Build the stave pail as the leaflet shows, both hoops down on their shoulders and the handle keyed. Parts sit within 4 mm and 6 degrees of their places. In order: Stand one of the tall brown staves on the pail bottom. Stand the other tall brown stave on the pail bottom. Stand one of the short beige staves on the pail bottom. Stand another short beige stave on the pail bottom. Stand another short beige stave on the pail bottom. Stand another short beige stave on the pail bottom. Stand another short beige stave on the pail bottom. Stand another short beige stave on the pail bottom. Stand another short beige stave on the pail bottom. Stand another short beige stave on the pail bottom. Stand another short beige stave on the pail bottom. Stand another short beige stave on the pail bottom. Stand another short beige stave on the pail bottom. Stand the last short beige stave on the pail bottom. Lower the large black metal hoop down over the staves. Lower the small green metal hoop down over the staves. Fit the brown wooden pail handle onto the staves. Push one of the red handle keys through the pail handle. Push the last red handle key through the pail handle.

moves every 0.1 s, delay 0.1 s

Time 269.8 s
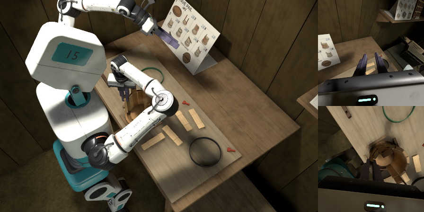C557 R453790447500600500599500490010e501714390 L515711463578559481512456411030e396691505

L494483457488488502500
L491485458488489502500
R500500500 L491489468491492502500
L493494480494495501500
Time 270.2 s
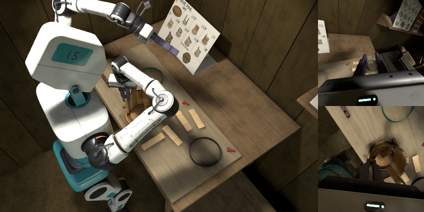C557 R453790447500600500599500490010e501714390 L512705445579559484527443422030e396682494

L496497490496497501500
hold
hold
hold
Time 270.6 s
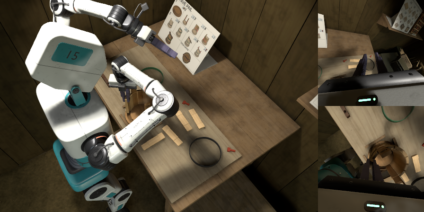C557 R453790447500600500599500490010e501714390 L511704443579560484530441425030e395681492

R502502500
R504504500499500500500
R504505500
R502505500
R501506500
